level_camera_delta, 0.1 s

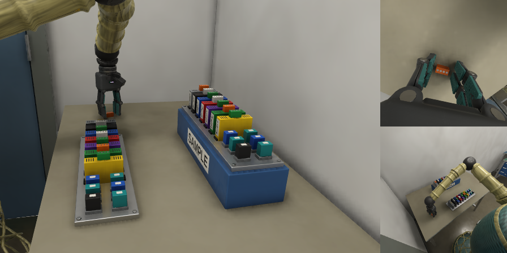R -289 408 1167, 0 100 0, -81 0 -58, 46. Base. Camera 435, 2 37 93, 100 -5 0

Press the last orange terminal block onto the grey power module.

R501504500500500500500 B500500500
